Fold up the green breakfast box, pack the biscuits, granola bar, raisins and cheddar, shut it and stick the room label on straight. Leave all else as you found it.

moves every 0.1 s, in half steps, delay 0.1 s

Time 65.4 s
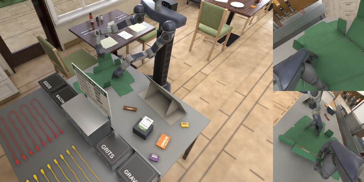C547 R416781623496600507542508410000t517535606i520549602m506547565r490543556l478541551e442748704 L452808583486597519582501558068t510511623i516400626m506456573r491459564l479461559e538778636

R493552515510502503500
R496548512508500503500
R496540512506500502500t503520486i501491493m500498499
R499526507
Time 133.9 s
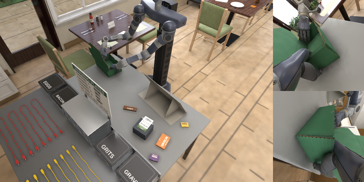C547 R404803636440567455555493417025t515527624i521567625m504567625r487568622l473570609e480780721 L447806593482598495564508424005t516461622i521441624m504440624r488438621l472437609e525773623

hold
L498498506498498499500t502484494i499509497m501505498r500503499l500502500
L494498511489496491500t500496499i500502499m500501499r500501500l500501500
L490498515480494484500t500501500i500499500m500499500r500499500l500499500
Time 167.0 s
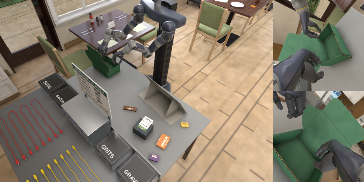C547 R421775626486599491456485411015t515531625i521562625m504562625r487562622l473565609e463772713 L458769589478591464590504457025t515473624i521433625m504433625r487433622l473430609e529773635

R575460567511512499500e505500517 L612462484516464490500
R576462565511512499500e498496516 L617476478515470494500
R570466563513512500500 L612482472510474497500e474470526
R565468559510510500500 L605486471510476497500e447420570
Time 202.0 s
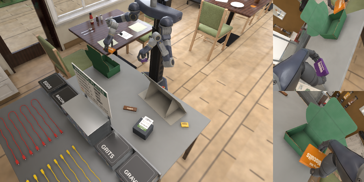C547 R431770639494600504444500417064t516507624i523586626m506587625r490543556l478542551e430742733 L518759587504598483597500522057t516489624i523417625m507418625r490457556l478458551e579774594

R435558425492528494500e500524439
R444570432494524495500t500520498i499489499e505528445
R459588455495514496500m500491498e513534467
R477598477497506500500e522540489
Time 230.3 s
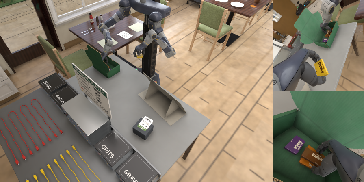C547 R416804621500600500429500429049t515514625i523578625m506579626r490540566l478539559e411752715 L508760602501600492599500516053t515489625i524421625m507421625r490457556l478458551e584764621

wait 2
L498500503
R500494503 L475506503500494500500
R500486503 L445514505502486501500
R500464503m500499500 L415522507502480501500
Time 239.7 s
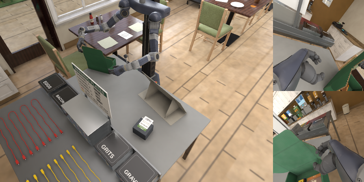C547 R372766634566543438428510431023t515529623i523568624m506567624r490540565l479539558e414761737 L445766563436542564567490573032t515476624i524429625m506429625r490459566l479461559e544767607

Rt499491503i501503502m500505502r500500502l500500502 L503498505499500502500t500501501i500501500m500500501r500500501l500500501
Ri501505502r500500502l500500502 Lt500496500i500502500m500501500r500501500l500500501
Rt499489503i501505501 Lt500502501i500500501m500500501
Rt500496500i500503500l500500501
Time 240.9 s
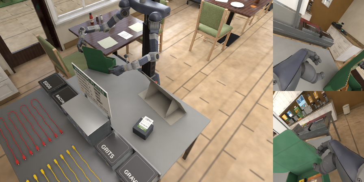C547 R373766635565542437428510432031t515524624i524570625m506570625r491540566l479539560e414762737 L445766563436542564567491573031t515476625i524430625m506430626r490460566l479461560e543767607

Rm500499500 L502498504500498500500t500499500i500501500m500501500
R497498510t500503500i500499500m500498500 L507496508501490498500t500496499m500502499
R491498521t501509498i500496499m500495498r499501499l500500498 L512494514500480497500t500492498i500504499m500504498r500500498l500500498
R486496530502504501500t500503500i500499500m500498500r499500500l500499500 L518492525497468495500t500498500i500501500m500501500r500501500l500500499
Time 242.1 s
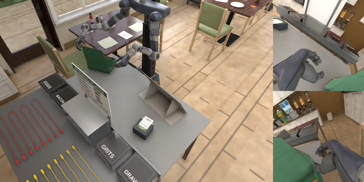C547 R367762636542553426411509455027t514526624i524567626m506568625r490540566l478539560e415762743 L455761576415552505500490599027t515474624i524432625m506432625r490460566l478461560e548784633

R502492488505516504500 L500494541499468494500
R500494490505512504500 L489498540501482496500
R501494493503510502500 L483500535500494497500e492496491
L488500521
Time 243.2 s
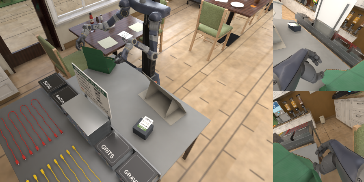C547 R366761633531557424406507467027t514526624i524567626m506568625r490540566l478539560e414761742 L453761586417555488480491598027t515474624i524432625m506432625r490460566l478461560e544785636

L503500500
hold
hold
R517498485500502503500 L484504510500498500500
R529500467 L466512517
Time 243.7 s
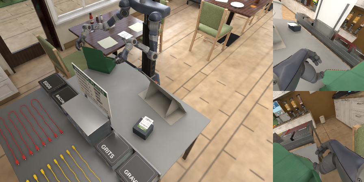C547 R366761633531557424406507467027t514526624i524567626m506568625r490540566l478539560e414761742 L453761586417555488480491598027t515474624i524432625m506432625r490460566l478461560e544785636

R528512458500498500500e496498479 L458520515502502501500
R520522459500492500500t501504500i500494500m500496500 L458524510500508503500t500496500i500503500m500504500
R512518472500492500500t501505500m500495500 L471516508499508502500t500495500m500505500
R508508486i500493500m500495500 L486506504500504500500t500495500i500504500m500505500
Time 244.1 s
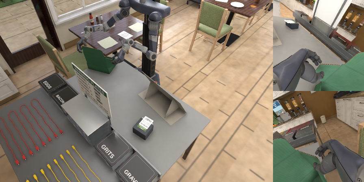C547 R371764625533557425407507464022t515528624i524564626m506566625r490540566l478539560e414761738 L443765589416554490483491598023t515472624i524433625m506434625r490460566l478461560e541784635

R505500497t500504500i500493499m500495500 L495500503t500496500i500504500m500505500
R504498498t500503500i500493499m500495500 Lt500496500i500504500m500505500
Rt500504500i500494500m500495500 L500498500t500496500i500504500m500505500
Rt500504500i500496500m500495500 Lt500496500i500504500m500505500
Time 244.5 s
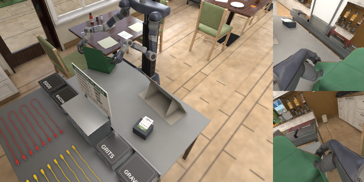C547 R371765623533557425407507464011t515532624i524557625m506560626r490540566l478539560e414761737 L442766589417554491484491598014t515468624i524437625m506440625r490460566l478461560e541784634

R504498501500502500500t500504500i500495500m500494500 L501500496500502500500t500496500i500504500m500505500
R509498505500506500500t500504500m500494500 L500500490500506500500t500496500i500504500m500505500
R515500507500510500500t500504500i500499500m500495500 L501498480500510500500t500496500i500504500m500505500
R520500511500514500500t500508497i498495498m500497498r500500499l501500499 L500498472500514500500t500500499i500504500m500500499
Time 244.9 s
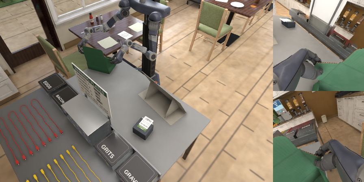C547 R372765624531557424406507467001t515536625i524552626m506553626r490540566l478539560e415763738 L441766588416554494487491599004t515464625i524443625m506446626r490460566l478461560e541784633

R524500511500520500500t501517493i497490495m499494495r500500497l501500497 L496500463500518500500t500500499i500504500m500500499
R528500512500522500500t502524489i496486494m499490493 L494500459500522500500i500505500
R534500512500524500500m499491495r500500497l501500497 L494498457499524502500t500493498i499501499m500504498
R537500514500524500500r500500497l501500498e529528495 L492498455499526502500t501483495i498504498m499508497r500500498l501500498e512478456
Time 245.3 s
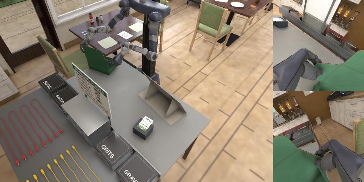C547 R377765626519557420402507481000t515539624i523552625m507551624r490540563l479539557e421769738 L439766580416555506501490600003t515465624i524448625m506446625r490460566l478461560e543781627

R538500513500524500500i497486494l500500498e528524494 L490500458500526500500t503475491i498507496m499512494r500500497e510474452
R536500513500524500500r500500497l500500498 L491500463500524500500t503475490i498509496m499513493r500500497l501499497e508472455
R533500511500520500500 L491500470500520500500m499514492r500500497
R528500507500516500500r500501497l500501498 L491498475500516500500r500500497l501500498
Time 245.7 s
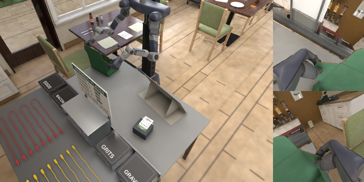C547 R383765629506557418400507498000t515539623i523552626m506551624r490540560l479540555e426773737 L437766573419554520518491598000t515461624i523449624m508446625r490460563l479461557e544777620

R522498505500512500500 L495498483500510500500m496514493r500500497l500500498
R515498504500506500500 L497498490500506500500r500500497l500500498
Rr500501498l500501498 L500498497
R503500502500500500500 Lt503477490r500499497l500499498
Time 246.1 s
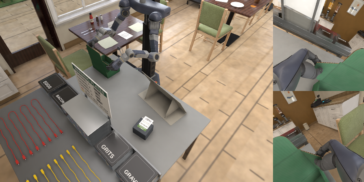C547 R387765630498557418400507507000t515539623i523552626m506551624r490541558l478540553e430776735 L436766569421554528527491596000t515461624i523449624m509447625r490460560l479460554e544773615

L502498501
Rr499502499
Lm496514492r499499499l500499498
hold
hold
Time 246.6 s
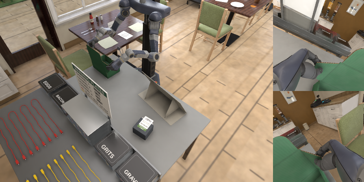C547 R387765630498557418400507507000t515539623i523552626m506551624r490543556l478541551e430776735 L436766569421554528527491596000t515461624i523449624m507447625r490459557l478459552e544773615

L502498501t504477490r500498499
hold
hold
R501498506499500502500t501511496i499493497m499496498 Lt506470485i497512494m499518490
R503498512t500499500i500499500m500499500 Lt506468483i497513493m499519488
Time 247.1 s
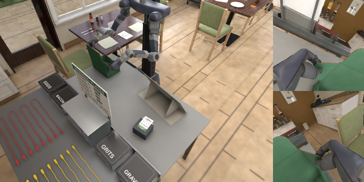C547 R387765630498556417400506507000t515539623i523552626m506552624r490543556l478541551e430776736 L436766569421554528527491596000t514461624i522449624m506447625r490457556l478458551e544773615

R503492528499500502500t500499500i500502500m500501500 Lt506467483i498514493
R504486544499496502500i499501500
R500484554498474499500t500500499i500502500m500502500
R495488552498450496500t500501500i500501500m500500499e512504543 Li494511495
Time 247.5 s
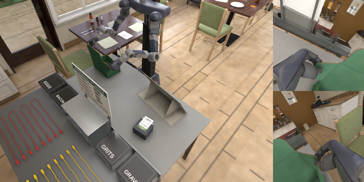C547 R388763636501556417400506503002t515536624i523553626m506553625r490543556l478541551e433778739 L436766569421554528527490596000t515461624i527450624m506447625r490457556l478458551e544773615

R474498520494442495500t500491500i500513500m500510500r500498502l500499501e496496515
R454510481488444493500t500487501i500515501m500515501r500499504l500499503e468482485
R444516461485448493500t500490500i501513499m500514501r501497505l501497504e444466471 L500500500t507468483i496514493m498519488
R445516456485450493500t500495500i501506499r500499506l501499505e432454464
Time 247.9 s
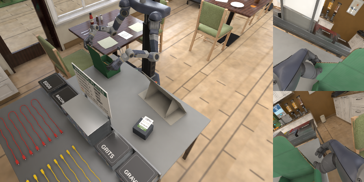C547 R382764638537550422408509463023t515527624i523566626m506565625r490541559l478540553e432777743 L436766569421554528527491596000t514460624i523449624m506447625r490457556l478458551e544773615

R468510459489452494500e436450459
R503502461492454497500r500501503l501500503e449454455
R527498463496468499500r500500502l500500502e473472463
R537498463t500501500i500499500m500499500r500500503l500500502e493492477
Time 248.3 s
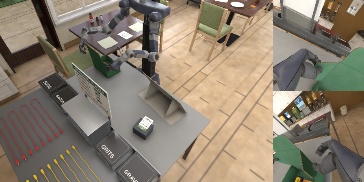C547 R379766630564543436427509433030t515524624i524569625m506569625r490541564l479539558e419767734 L436766569421554528527491596000t515460624i523449624m507447625r490457556l478458551e544773615

R540500460500498500500t500504500r500500502
R542500454t500500501i500500501r500500501
R539500451t500503500i500496500m500495500
R535500453t501506500i500494500m500494500
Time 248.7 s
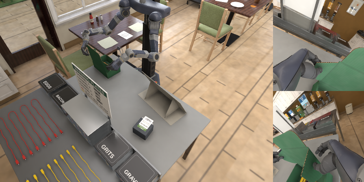C547 R387766620566543438429509431027t514526624i524569626m506568625r490540566l478539559e419767730 L436766569421554528527491596000t515460624i523449624m507447625r490457556l478458551e544773615

R527502460t501509500i500490500m500492500
R518500468t502506499i500498499m500499499r500500499l501500499
R510500477r500500498
R507500485t502508498i499495499m500496499r500500497l500500498
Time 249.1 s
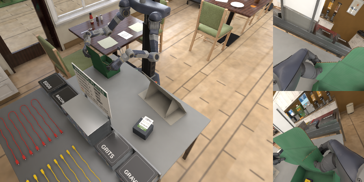C547 R392766612566543438429509431015t514533624i524563625m506563624r490540565l479539559e419766725 L436766568421554528527491596000t515460624i523448624m507447625r490457556l478458551e544773615

Rt501509498i499493499
Ri499493499m500494499r500500498l500501498
R502498501t501507498i499494498
R502498501t501508497m500496498r500501498
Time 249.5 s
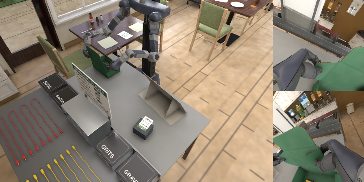C547 R392766611565543438428509431007t514537623i523559625m506559624r490540563l479540557e419766724 L436766569421554528527491596000t515460624i523449624m507447625r490457556l478458551e544773615

Rt501509497i500495498l500500499
Rt501509497m500496499r500501498l500500498
Rt501510497i499495499
Rt502511496m499496498r500501498
Rt502513496i499494498m499495498l500501499
Rt502514495i499493497m499494497r500500498l500501499
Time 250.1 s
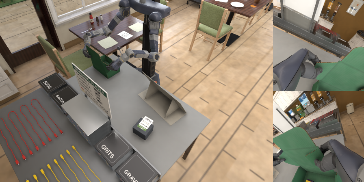C547 R392766611565543438428509431003t514539623i523557624m506557624r490542559l478540554e419766724 L436766569421554528527491596000t515460624i523449624m507447625r490457556l478458551e544773615

Rt502515494i499492497l500501499
Rt502516494i499491497m500493497l500500499
Rt502517493m500492497r500501499
Rt502518493i498490497l501500499
R502496501t502520492i498490496m500491496r499501498 L501500506500496500500
L505498517500482497500
L509496527499470494500
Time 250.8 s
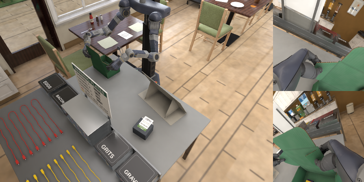C547 R391766611565543438428509431002t514539623i523556624m507556624r490543557l479541552e419766724 L436766570420555523522490597000t515460624i523449624m507447625r490457556l478458551e544775616

Rt503522491i498489496m499490495l500501499 L508496535498468496500
Rt503524489i498488495m498489494 L504496537498470499500
Rt503525488i498487495m498488494 L500496538498470499500
Rt504526488i497487495m499487494 L495496542497470498500
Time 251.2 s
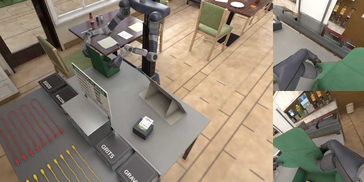C547 R391766611565543438428509431002t514539623i524556624m506556624r489543556l478542551e419766724 L438765574418557506501491600000t515460623i523449624m507447625r490457556l478458551e542778622

Rt504527487m500487493 L489496543497476498500
Rt505528487i497486494m499486493 L485496542498482499500e474496500
Rt505529486i498485494 L481496536500484500500i497516492
L481496531500488500500
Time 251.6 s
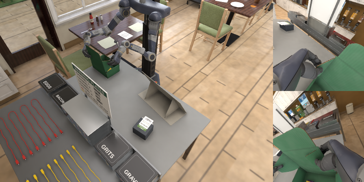C547 R391766612565543437428509431002t513540623i523556625m505556624r489543556l478542551e419766724 L436765581419558490482493598000t516460624i522448625m507449624r490457556l478458551e537779625

R510500497t505530485i497484493m501485492 L485498522
hold
Li498517491m498517490
hold
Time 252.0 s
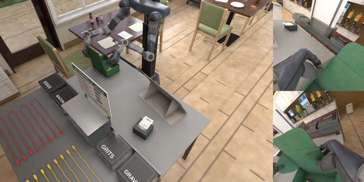C547 R390766612565543437428509431001t512539623i525556625m500555624r489543556l478542551e419765724 L435765583421559485477494597000t516461624i522447625m506448624r490457556l478458551e533778624

L492500514502502501500
L483498522500492500500t503467483i495516493m499516491
L476496530497484500500
L471496533497482500500i493514494
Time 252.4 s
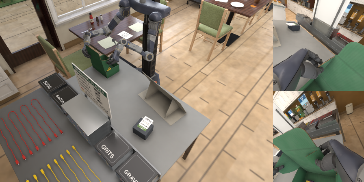C547 R390766612565543437428509432001t512539623i526555625m501555624r489543556l478542551e419765724 L434765584422559479470494595000t520461624i528447625m505449624r490457556l478458551e531778624

L468498534498484499500t499467483m500514492
Ri495484492m504485491 L469496529498486499500t499468483i493518491
L476496524499490502500t500470485i495521490m500517491
L484496520i498523489m500518490
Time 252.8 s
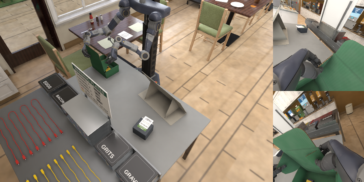C547 R389766612565543437428509432001t513539623i526555624m506555623r489543556l478542551e418765724 L430765587429561465454498589000t518459623i520444625m505446625r490457556l478458551e522775624

Rt504531484i493484492m498488494 L488496516502506504500
Lt498471485i496520491m498519489
Li497522489
Rt508530485i498484493 Li496519491
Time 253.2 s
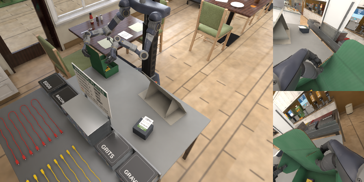C547 R389765612565543437428509432001t511540623i521556624m507556624r489543556l478542551e418765725 L430765587430560462451497587000t519459624i525445626m507447625r490457556l478458551e519774624

hold
Lt497471485i496521490
L491494511501512506500
L498496496499524507500
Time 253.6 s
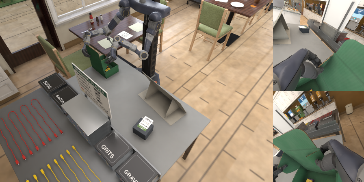C547 R389766612565543437428509432001t511539623i521556624m507556624r489543556l478542551e418765725 L430765587429560463452497588000t519459624i522445625m506446626r490457556l478458551e520774624

Rm498486493 L508496481501536508500t496471485i497522489
L520496475504542508500e571522498
L526496474504542508500e570518499
L524496473502538507500
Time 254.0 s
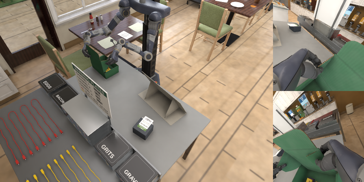C547 R390766612565543437428509431002t512539623i521556624m506556624r489543556l478542551e418766724 L433766582422559480472495596000t518460624i522446625m506447625r490457556l478458551e529777624

L521496471501534506500t497470485i497519491
L515496471502528504500
L511496476502522504500t498478490i498513494m499512493
L508496486500514503500t499493498i499503499m499503499
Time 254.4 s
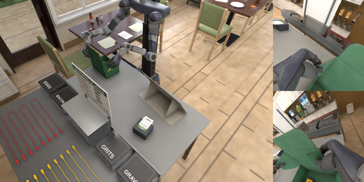C547 R391766611565543437428509431002t512540623i521556624m506556624r489543556l478542551e419766724 L436765577418557499494493600000t516460624i523448625m507448625r490457556l478458551e539779624

L512494494t500501500i500498500m499499500
L527488501t500502500i500497500m499498500
L544486502502506501500t501499500i499500500m499500500
L555486498504530501500t501499499i499499500m499500499e535506510
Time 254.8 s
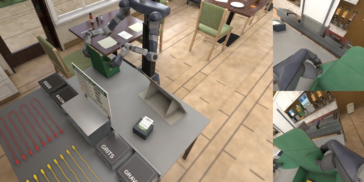C547 R392766611566543438428509431002t512540623i521556625m506556624r489543556l478542551e419766724 L440764576417556503499493600002t516463624i523445625m508446625r490457556l478458551e542779624

Rt509530485m499485492 L550490491505552504500t500505499i500493500m499492499r500501501l500501501e527500501
L515500471504554508500t499515499i501484500m500483499r500501502e502490481
L479510453506550512500t499514501i501487501m500485501r500502506l501502505e477476459
L462516445508546512500r500501504l501501504e469460439
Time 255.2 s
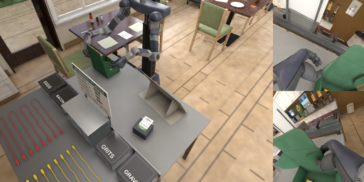C547 R392766611565543438428509431002t513539623i521556624m507556624r489543556l478542551e419766724 L447763573421552533533491594021t516471624i523435625m507435624r490458557l478459552e547780624

L461518443508544512500i501498500r500501507
L465514454507544511500t499500500r500501505l500500502
L471506485504544508500r500501503
L479498507502538504500r500500502l500500502
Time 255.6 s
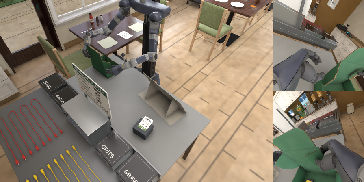C547 R392766611565543438428509431002t513539623i521556624m507556624r489543556l478542551e419766724 L439766563433543561563490577031t515476625i524431625m507430625r490460565l478460556e540769610

L490496510500520503500r500500501
Ll500500502
hold
hold
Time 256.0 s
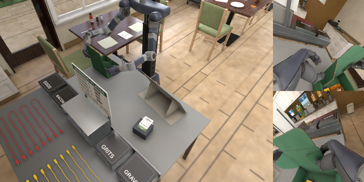C547 R392766611566543438428509431002t513539623i521556624m507556624r489543556l478542551e419766724 L437766565441542569573491568031t515476624i524430625m507430625r490460566l478460558e535763605

L493500522500498500500t500498500m500501500l501500501
L482500542500496500500t501492499i500503500m500504499r500500499l501500500
L474498546t500497499i500501500m500502499r500500499l501500501
Rt507530485i499484493m498484491 L469498539t501492498i499504499m500504499r500500498l500500499
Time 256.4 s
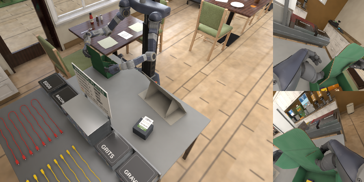C547 R392766611566543438428509431002t513539623i521556624m507556624r489543556l478542551e419766724 L435766570440542568572491569024t515472624i524432625m506432625r490460566l479460559e535766608

L463498540t500501500i500501500m500500501r500500501l500501500
L460500540t501495499i500503499m500503499r500500499l500500499
Rt506527487i499487495m495485492 L459498539t502485496i499507498m499507497r500499498l500500498
Rt507530485i498485494m495484491 L460500534t504473489i498514496m499513494r500500497l501500497e486498502
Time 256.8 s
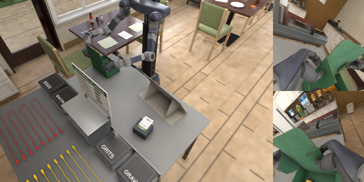C547 R391766611565543438428509431002t513539623i523556625m507556624r489543556l478542551e419766724 L426766578440542568572491569016t514466622i523435624m506435624r490460564l479461558e532768611

L463500527t504472488i498514496m499514495r500500497l501499497
Rm500485491 L469500519i499514496m500513496r500500497
Ri498485493m496484491 L479498514499500502500t504482492i499512496r500500497l500500498
L485498516t504481492i499512496m500512496r500500497l500500498
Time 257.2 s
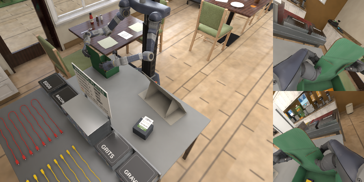C547 R390766612565543437428509431001t514539623i522556625m509555623r489543556l478542551e419766724 L420766580439542567571491570000t514456620i523442623m506441622r490460561l479460555e530767610

L490498515t504480491i498513496l500500498
Lt504479490i498513495m499513495r500499497l500499498
hold
hold
R509498495497502500500 L492500507500508500500r499499499l500499499
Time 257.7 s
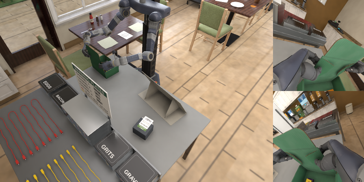C547 R390766612565543437428509432001t514539623i523555624m509555623r489543556l478542551e419766725 L420766580438542567570491570000t514457620i523443623m506442623r490459557l479459552e529767610

R503496500496504502500t505524490i498490496m496486493 L493498499499512502500t503483492i499510496m499509496
R505496507499504502500t502508497i499496499m498496498 L500498500t501494498i500503499m500503499r500499500
R507496513t500499500i500501500m501500500 L512498504t499500500i500499500m500499500r501501501l500501501
R500496523t500498500i500502500m501502500 L522498497t499501500i500498500m500498500
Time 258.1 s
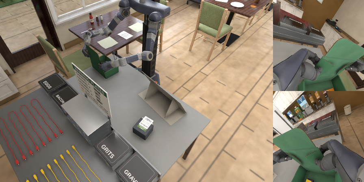C547 R390766613563543435426508433004t514537624i523557625m509557624r489543556l478542551e420767726 L420766580442542570574492567002t515458621i523442624m507441623r490458557l478459552e528766609

R487494533t500500499i500500499m501500499e496498518 L528498487t500499499i499501499m500501499
R472496544t500500499i500501500m500500499e493496522 L535498472t500499499i499500500m500501499
R462498551t500495500i500505500m500505499r500499501l500499501e494496521 L541498464t500506500i500495500m500496499
R455498556t501488500i500513500m499512500r500500503l500500503e492494519 L544496458t500512502i501490501m500492501r500501502l500500502
